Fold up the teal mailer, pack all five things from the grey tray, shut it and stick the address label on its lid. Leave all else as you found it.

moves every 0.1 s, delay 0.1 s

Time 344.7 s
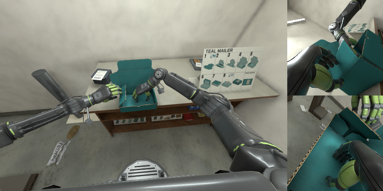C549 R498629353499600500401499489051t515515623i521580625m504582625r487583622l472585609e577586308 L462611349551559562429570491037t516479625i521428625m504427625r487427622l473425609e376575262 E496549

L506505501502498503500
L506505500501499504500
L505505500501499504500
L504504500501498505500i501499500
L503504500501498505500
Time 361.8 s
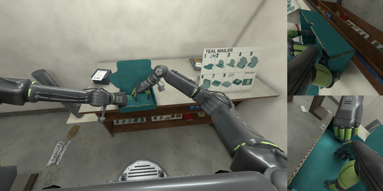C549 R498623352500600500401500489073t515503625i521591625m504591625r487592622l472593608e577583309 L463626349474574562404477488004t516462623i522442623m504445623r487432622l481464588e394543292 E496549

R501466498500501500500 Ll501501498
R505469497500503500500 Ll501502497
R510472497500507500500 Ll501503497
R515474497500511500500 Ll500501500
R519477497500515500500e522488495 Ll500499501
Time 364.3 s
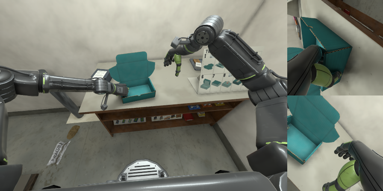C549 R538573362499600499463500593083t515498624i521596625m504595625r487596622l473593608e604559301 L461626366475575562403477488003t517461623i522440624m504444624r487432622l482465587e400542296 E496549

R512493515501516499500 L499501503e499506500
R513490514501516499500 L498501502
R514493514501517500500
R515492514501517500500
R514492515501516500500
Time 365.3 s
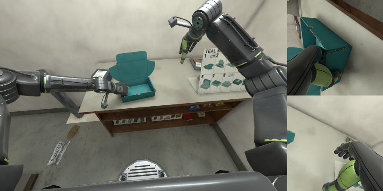C549 R554565379500600502525498597083t515498624i521596625m504595625r487596622l473593608e597551306 L461626368475574562403477488003t518460623i522440624m504444624r487432622l482465587e400544296 E496549

R513494516501517499500
R512496517502517499500
R512496517502516499500
R512495516501516499500
R513496516501516499500
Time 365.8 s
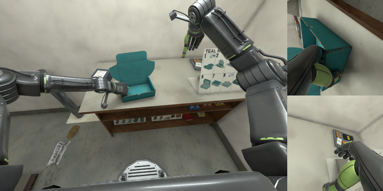C549 R561562389502600504553496584083t515498624i521596625m504595625r487596622l473593608e589547310 L461626368475574562403477488003t518460623i522440624m504444624r487432622l482465587e400544296 E496549

R513496516502516499500
R510497512501513499500
R507497508501509499500
R504498504
hold
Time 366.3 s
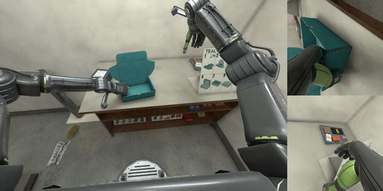C549 R567561396504600504573494568083t515498624i521596625m504595625r487596622l473593608e580543313 L461626368475574562403477488003t518460623i522440624m504444624r487432622l482465587e400544296 E496549

hold
hold
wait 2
R499499498
hold
R499499498500501500500
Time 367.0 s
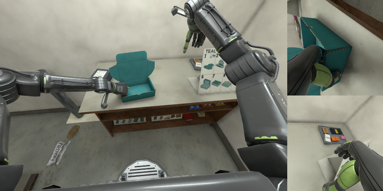C549 R568561396504600505573494568083t515498624i521596625m504595625r487596622l473593608e580543313 L461626368475574562403477488003t518460623i522440624m504444624r487432622l482465587e400544296 E496549

hold
hold
Re500496500
R500497499 L499502499
R500493499e499493500 Le500503501
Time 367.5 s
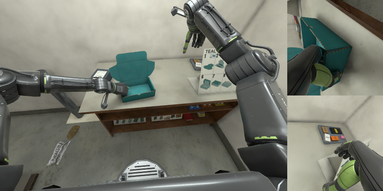C549 R568561396504600505574494567083t515498624i521596625m504595625r487596622l473593608e580543313 L461626368475574562403477488003t518460623i522440624m504444624r487432622l482465587e400544296 E496549

R500490499e498491500 L499502499e500502502
R499486499e498487500 L499502499500500500500e501500503
R499484499e498485501 Le502499502
R499481499e499482501 Le503499503
R500480499e499480501 Le503498503
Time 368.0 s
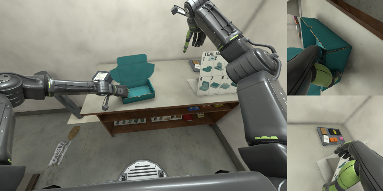C549 R568560396504600505574494567083t515498624i521596625m504595625r487596622l473593608e580543313 L461632368475574562403477488003t518460623i522440624m504444624r487432622l482465587e400550297 E496549

R500479499e499480500 Le504498502
R500480499e499481501 Le504498502
R500480499e499481501 Le504498502
R500482499e499482500 Le504499501
R500484499e498485500 Le504499501
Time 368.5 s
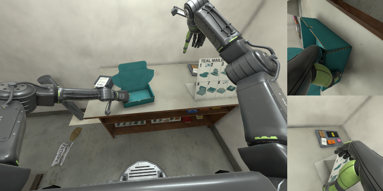C549 R568561396504600505574494567083t515498624i521596625m504595625r487596622l473593608e580544313 L461644368475574562403477488003t518460623i522440624m504444624r487432622l482465587e401559297 E496549

R499486498e498488501 L499501499e503499502
R499489498e498490501 Le503499501
R499493499
hold
hold
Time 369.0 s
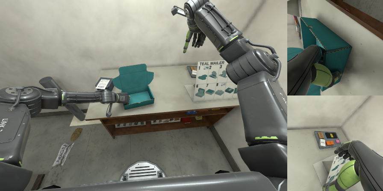C549 R568560396504600505574494567083t515498624i521596625m504595625r487596622l473593608e580542313 L461648368475574562403477488003t518460623i522440624m504444624r487432622l482465587e402562297 E496549

hold
hold
R502507490500498500500t500508500i500493500m500492500r500493500l499492502
R503516479500495500500t500513500i500488500m500487500r500488500l499487502
R506523470500494500500t500513500i500488500m500488500r500488500l500488501
R507526465500493500500t500512500i500489500m500488500r500488500
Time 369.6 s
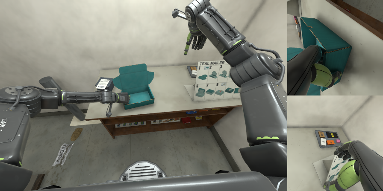C549 R568564392504600505572494569069t515505624i521589625m504588625r487589622l472585611e587546311 L461648368475574562403477489003t518460623i522440624m504444624r487432622l482465587e402562297 E496549

R507528463499492500500t500503500i500499500m500499500r500494500l500501499
R506529464499492500500t501516498i500492499m500496499r500495500l500500499e534518476
R507528465499492500500t500503500i500495500m500496500r500497500l500499500
R508527465499492501500t500502500r500497500l500498500
R508530464499492501500t500504500i500497500m500500501
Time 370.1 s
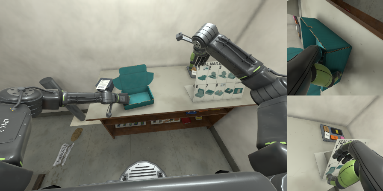C549 R572580374504600506561493579041t515521624i521576625m504578624r487577622l473579609e606558299 L461650368475574562403477488003t518460623i522440624m504444624r487432622l482465587e402564297 E496549

R508529465499492500500t501520496i500490498m500497499
R509529465499492500500t500498500i501500500m500499500
R509528465499492500500
R508527465499492500500i500505501
R506528465499492500500
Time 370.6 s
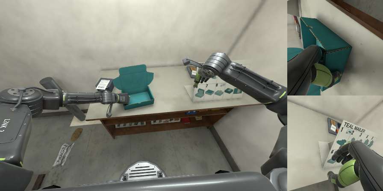C549 R577597355503600505548494587036t515523624i521573625m504575625r487576622l473578609e621564281 L461649368475574562403477488003t518460623i522440624m504444624r487432622l482465587e402564297 E496549

R505531466499492500500
R504533467499493500500
R503533468499493501500
R502533469499493501500
R502534468498493500500
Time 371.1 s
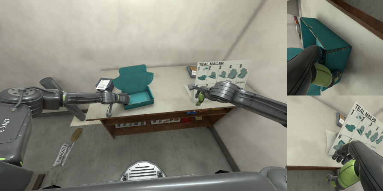C549 R580614337502600504535495593042t515518624i521575625m504575625r487576622l473578609e629562262 L461649368475574562403477488003t518460623i522440624m504444624r487432622l482465587e402564298 E496549

R503535467498492500500
R504534469499492500500
R505533470499493500500
R505533470499493501500
R504534469499493501500
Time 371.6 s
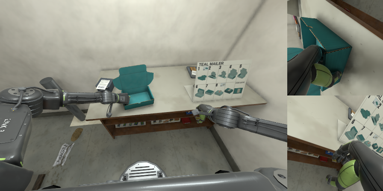C549 R582634321502600502522498598042t515518624i521575625m504575625r487576622l473578609e632558251 L461649368475574562403477488003t518460623i522440624m504444624r487432622l482465587e402564298 E496549

R503533468499493500500
R502531467499493500500
R501532468499493500500 L499500499
R501533469499493500500 L498499500
R499535471500493500500 L498498501
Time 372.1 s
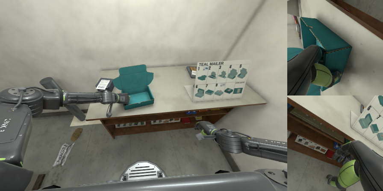C549 R584652304501600500508500600042t515518624i521575625m504575625r487576622l473578609e633556247 L461649368475574562403477488003t518460623i522440624m504444624r487432622l482465587e402564298 E496549

R497536471500494500500 L499496502
R497537470500494500500 L499494502
R497537469500494500500 L499492502
R497537470500494500500e495525506 L499492503
R497536471500494500500 L499492504
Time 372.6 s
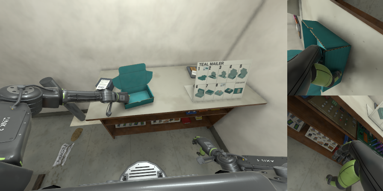C549 R583672287500600500496500600042t515518624i521575625m504575625r487576622l473578609e632566248 L460648369475574562403477488003t518460623i522439624m504444624r487432622l482465587e402561298 E496549

R496536472501494500500 L499495504
R496538470500494500500 L500497504
R494538471500494500500e489532502 L500499503
R494537471500494499500 L500499503
R495537472500494499500 L499499503
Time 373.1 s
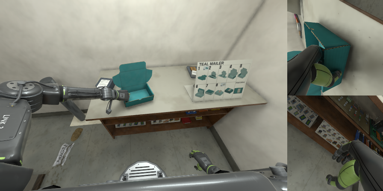C549 R581693272500600500485500599042t515518624i521575625m504575625r487576622l473578609e627582250 L460645372475574562403477488003t518459622i522439624m504444624r487432622l482465587e404558300 E496549

R498537472500494500500 L499498502
R499529478500495500500 L499499501
R500519486500497500500
R500508493500498500500
hold
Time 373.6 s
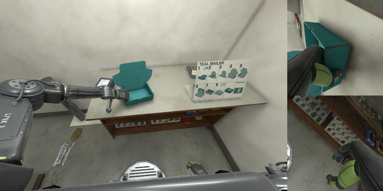C549 R580710260500600500476500597042t515518624i521575625m504575625r487576622l473578609e620595248 L460645373475574562403477488003t518459622i522439624m504444624r487432622l482465587e405558301 E496549

R500499499
hold
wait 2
R500499500 L498499498
R500499501 L497499498
hold
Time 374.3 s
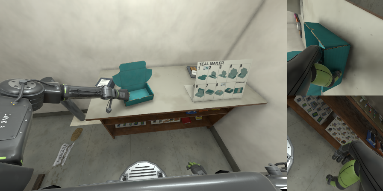C549 R580711259500600500475500597042t515518624i521575625m504575625r487576622l473578609e620596248 L460645373475574562403477488003t519459622i522438625m504444624r487432622l482465587e405558300 E496549

hold
hold
B502499499
B509496497
B519492493
B529488490
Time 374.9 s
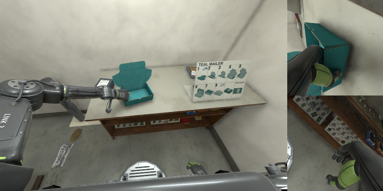C548 R581710261500600501475499597042t515518624i521575625m504575625r487576622l473578609e620596249 L460645374475574562403477488003t519459622i522438625m504444624r487432622l482465587e405558301 E496549

B537484486
B544480484
B550477481
B554476480
B556475479
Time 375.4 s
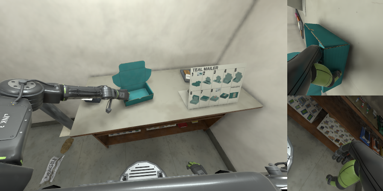C549 R580710260500600500475500597042t515518624i521575625m504575625r487576622l473578609e619596246 L460645373475574562403477488003t519459622i522438625m504444624r487432622l482465587e404558297 E496549

B556475479
B555476480
B552477481
B547479482
B541482485
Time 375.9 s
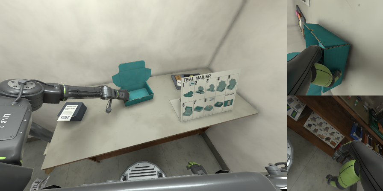C549 R580711259500600500475500597042t515518624i521575625m504575625r487576622l473578609e619596245 L460645373475574562403477488003t519459622i522438625m504444624r487432622l482465587e403558296 E496549

B533486488
B524490491
B514494494
hold
hold
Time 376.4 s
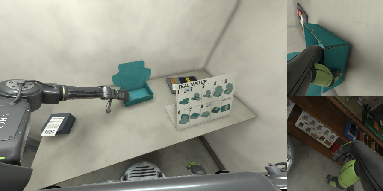C549 R580710258500600500475500597042t515518624i521575625m504575625r487576622l473578609e620596246 L460645372475575562403477488003t519459622i522438625m504444624r487432622l482465587e404558298 E496549

hold
hold
hold
hold
hold
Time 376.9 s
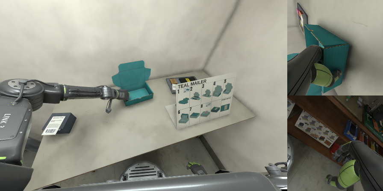C549 R580711260500600500475500597042t515518624i521575625m504575625r487576622l473578609e620596248 L460645373475574562403477488003t519459622i522438625m504444624r487432622l482465587e405558300 E496549

hold
hold
hold
L499500502
L498502506
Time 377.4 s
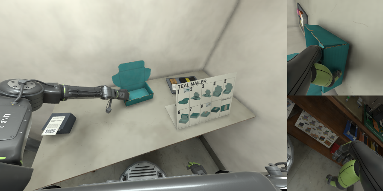C549 R580710260500600500475500597042t515518624i521575625m504575625r487576622l473578609e620596248 L460645373475574562403477488003t519459622i522438625m504444624r487432622l482465587e405558300 E496549

L498503507
L498504505
L498504503
L499504502
L499502501
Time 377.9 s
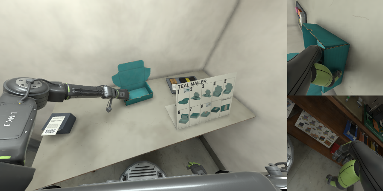C549 R580711259500600500475500597042t515518624i521575625m504575625r487576622l473578609e620596248 L459648376475574562403477488003t519459622i522438625m504444624r487432622l482465587e408558302 E496549

hold
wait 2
L499499499t496514500i500492499m500492499r500494500
Lt496517499m501492499
Lt497517499i499492499m501492499
Lt497515500i499490500m500490500
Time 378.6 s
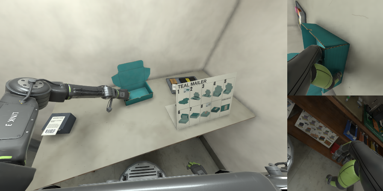C549 R580711259500600500475500597042t515518624i521575625m504575625r487576622l473578609e620596248 L459648377475574562403477488016t517467622i522433624m504439623r487428622l482465587e409558302 E496549

Lt498505502i499496501m499490501
Lt498500503i500499502m499493502
hold
Li500502501
hold
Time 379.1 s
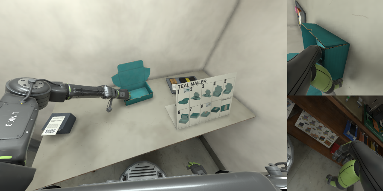C549 R580711259500600500475500597042t515518624i521575625m504575625r487576622l473578609e620596248 L459648377475574562403477488036t514478624i521426625m504427625r487427622l482465587e409558302 E496549

hold
hold
L500490499500497498500
L500479498500493497500
L499469498501490496500
L498464497501488495500
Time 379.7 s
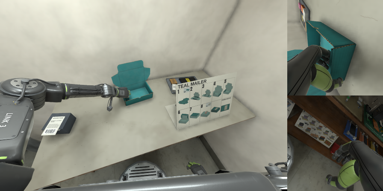C549 R580711259500600500475500597042t515518624i521575625m504575625r487576622l473578609e620596248 L459643376473575560404480482034t514477624i521428626m504427625r487427622l482465587e406558301 E496549

L496465496501487494500
L496469495500487493500
L495477493500486493500
L494484492501486494500
L496492494501490496500
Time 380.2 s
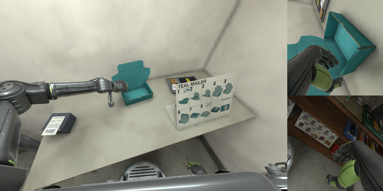C549 R580711260500600500475500597042t515518624i521575625m504575625r487576622l473578609e620596248 L457627374467578553410491458034t513477624i521428626m504427625r487427622l482465587e398556296 E496549

hold
hold
hold
hold
L496495495500494497500t501506500i500496500m500496500r500496500l495485515
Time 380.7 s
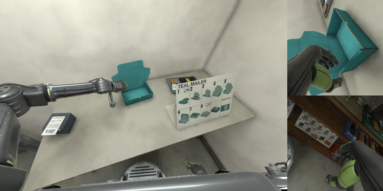C549 R580711260500600500475500597042t515518624i521575625m504575625r487576622l473578609e620596248 L457626373466579552412493452034t513477624i521428626m504427625r487427622l482465587e396558294 E496549

L494490491500487494500t501518500i500484500m500484500r500486500l492458524
L493487490501484493500t501529500i500473500m500477501r500479500l491440514
L493487490501484493500t501523500m500478500r500482500e493502494
L493488490501484493500r500486499l500481496
L493487490501484493500l501494497
